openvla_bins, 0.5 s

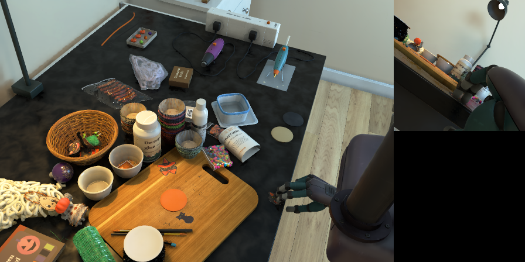R 236 192 973, -80 33 51, -58 -65 -49, 42, tips 15 19 124, 24 76 126, 6 77 125, -10 40 65, -21 39 59. Camera 793, 6 -71 -70

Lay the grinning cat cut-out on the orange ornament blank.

137 131 126 128 128 128 120 128 128 128 128 129 128 129 128 128 128 128 128 128 128 128
